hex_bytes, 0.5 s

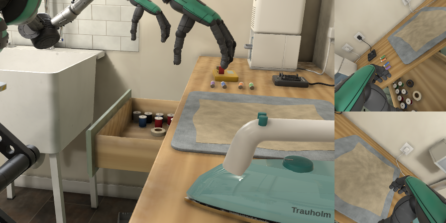R 74 131 763, 0 100 0, 99 0 -14, 82, tips 15 -2 124, 21 94 126, 4 95 125, -12 96 122, -28 96 106. L -55 139 1202, 0 100 0, -99 0 14, 81, tips 15 2 124, 21 -95 126, 4 -95 125, -13 -95 122, -28 -96 106. Camera 471, 1 31 95, 100 -3 0

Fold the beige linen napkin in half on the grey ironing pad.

70789A9957E47F47847518018847FE7FF7947FD80177780180178E80080F786824B773EA9957FB8217B36ED80179B7FF7FF8497F080185A80180186E80080387A823
